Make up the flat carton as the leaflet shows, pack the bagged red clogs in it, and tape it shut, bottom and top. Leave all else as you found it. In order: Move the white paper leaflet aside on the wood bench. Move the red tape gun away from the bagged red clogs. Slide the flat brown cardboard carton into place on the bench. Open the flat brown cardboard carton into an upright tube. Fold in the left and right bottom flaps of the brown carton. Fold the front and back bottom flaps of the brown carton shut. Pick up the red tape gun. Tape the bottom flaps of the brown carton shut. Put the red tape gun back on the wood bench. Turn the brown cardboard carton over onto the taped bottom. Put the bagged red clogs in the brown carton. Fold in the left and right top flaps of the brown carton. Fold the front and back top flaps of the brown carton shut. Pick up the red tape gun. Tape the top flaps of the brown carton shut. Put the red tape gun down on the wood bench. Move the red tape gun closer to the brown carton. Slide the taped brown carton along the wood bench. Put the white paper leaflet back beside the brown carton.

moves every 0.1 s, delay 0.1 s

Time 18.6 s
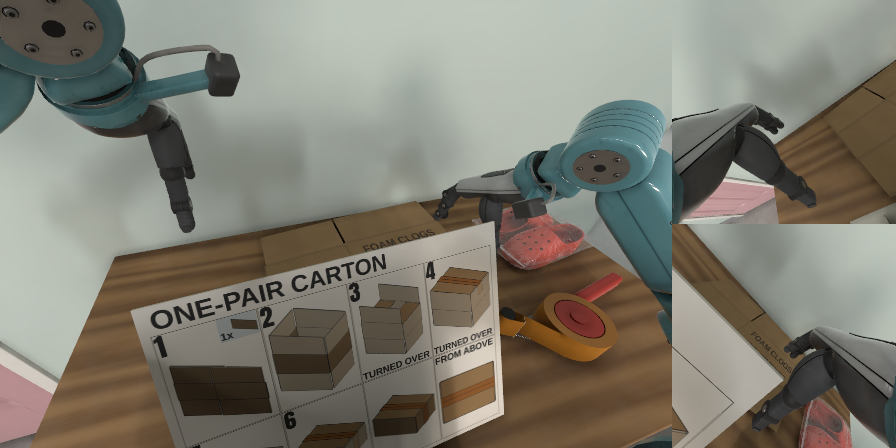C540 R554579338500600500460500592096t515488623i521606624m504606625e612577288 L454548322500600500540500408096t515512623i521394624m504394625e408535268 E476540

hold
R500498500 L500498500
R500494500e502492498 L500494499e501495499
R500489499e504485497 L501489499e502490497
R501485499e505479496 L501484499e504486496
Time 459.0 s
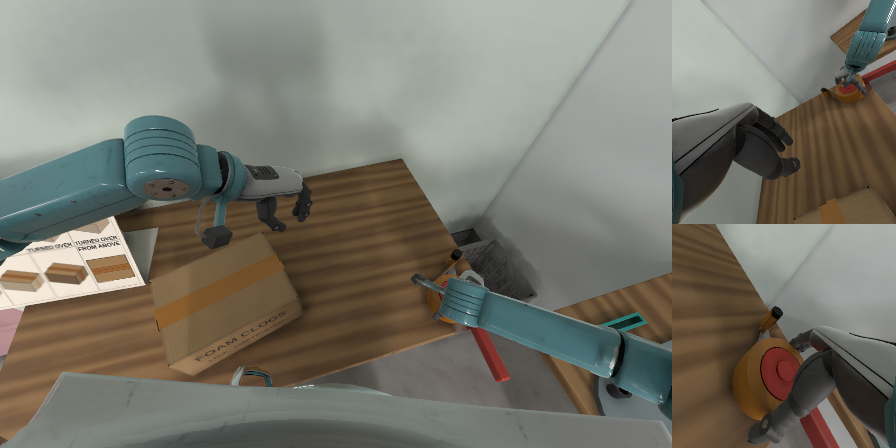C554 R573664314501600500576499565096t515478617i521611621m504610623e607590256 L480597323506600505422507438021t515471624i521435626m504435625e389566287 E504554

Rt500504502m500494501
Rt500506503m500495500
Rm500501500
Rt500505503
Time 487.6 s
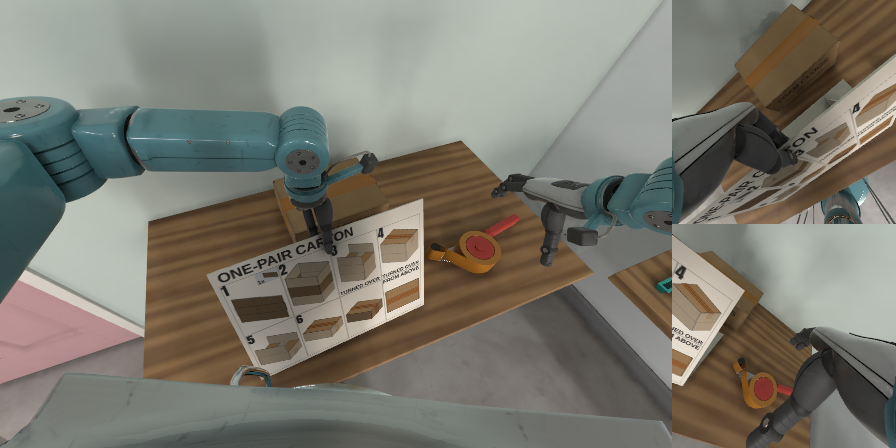C554 R583604324500600500481500598096t515471613i521622614m504623615e634541245 L495613320524583449535444425000t515463624i521452625m505451625e421549311 E504554

L497504507501500500500
hold
hold
hold
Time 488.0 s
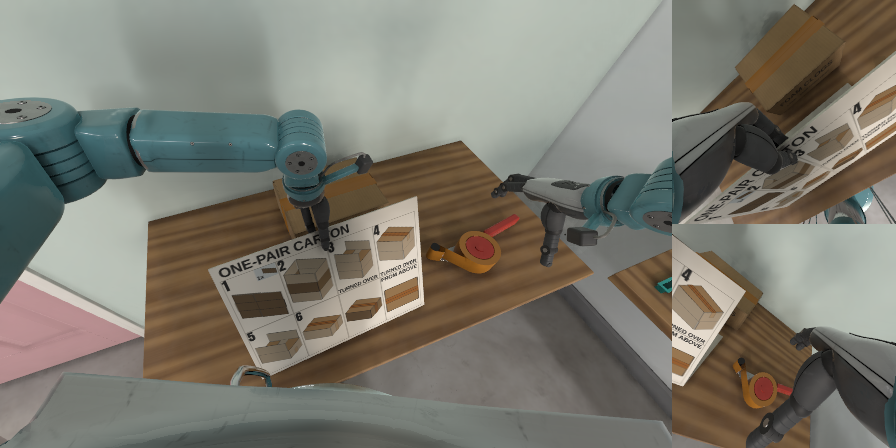C554 R583604324500600500481500598096t515471613i521622614m504623615e634541245 L494615323523583450535445424000t515463624i521452625m505451625e421550311 E504554

Lt503480493i499512495m500506497
Lt501500500i500501500m500501500
Lt500501500i500499500m500499500
L500501500t500501499i499498500m500498499
Lt500501499i499498500m500498499
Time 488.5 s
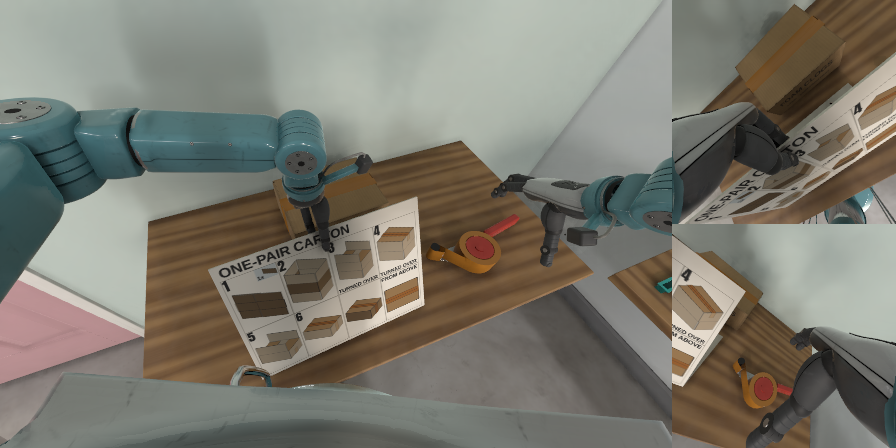C554 R583604324500600500481500598096t515471613i521622614m504623615e634541245 L494615323523584450535445424001t515465625i521450625m505449626e421550311 E504554

Lt500502500i500498500m500497500
Lt500507500i500485501m500489500
Lt500511500i500481499m500484500
Lt500515500i500476498m500479500
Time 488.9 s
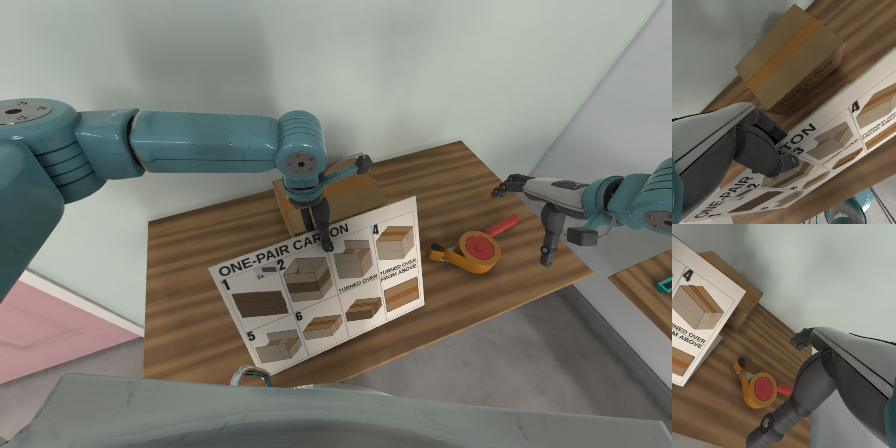C554 R583604324500600500481500598096t515471613i521622614m504623615e634541245 L494615323523583450535445424012t515469624i521442626m505442625e421550311 E504554

Lt500516500i500482499m500483500
Lt500510500i500491500
Lt500504500
hold
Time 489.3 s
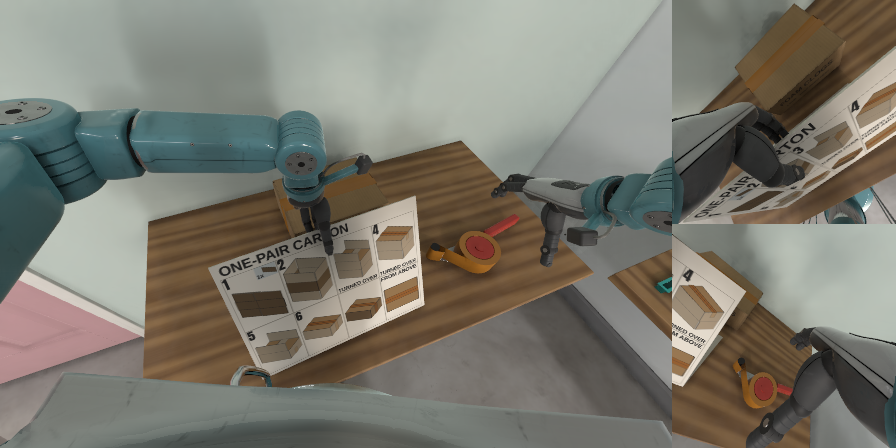C554 R583604324500600500481500598096t515471613i521622614m504623615e634541245 L494615323523583450535445424047t515485624i521422625m505423625e421550311 E504554

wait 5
L497487505501500501500
L495475510502500501500
L494469514
L493468514502500501500
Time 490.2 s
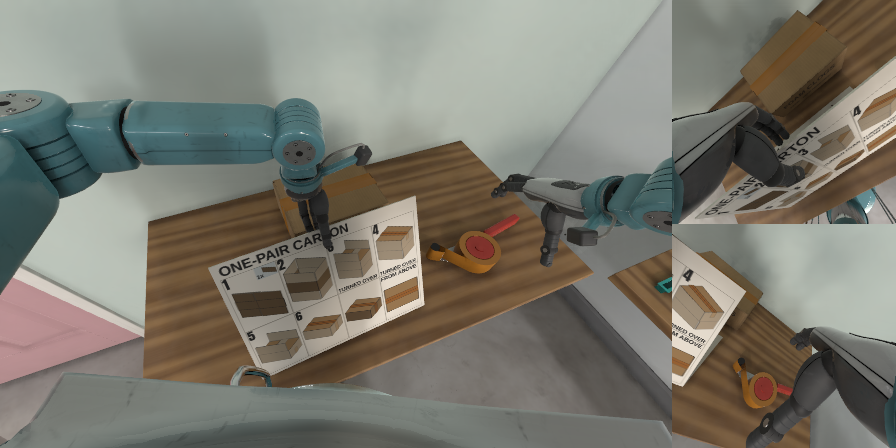C554 R583604324500600500481500598096t515471613i521622614m504623615e634541245 L493610325523584451535446423047t515484624i521422625m505422625e420547311 E504554

L493463513502500501500
L491459511503500501500
L480461509506503502500
L468468506508507503500e473479490
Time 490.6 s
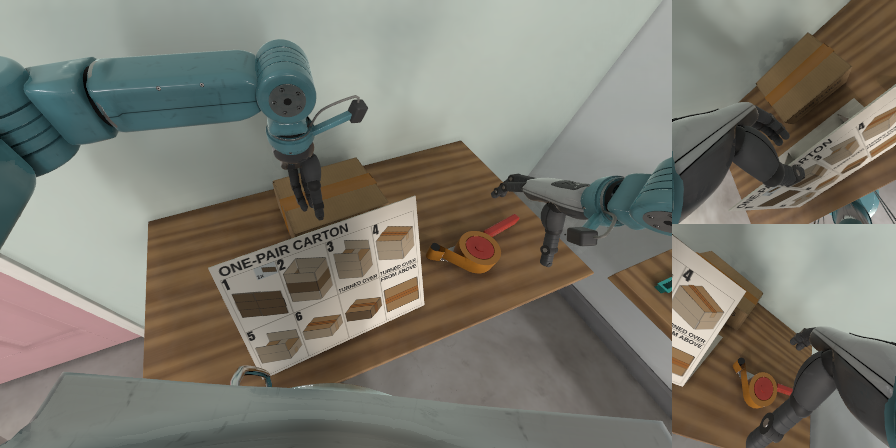C554 R583604324500600500481500598096t515471613i521622614m504623615e634541245 L489594331522586454536449422047t515484624i521422625m505422625e418539311 E504554

L457480502510509503500e461484483
L450491499511511502500e453493476
L447495498512512502500e450499470
L447496497512512503500e451500465
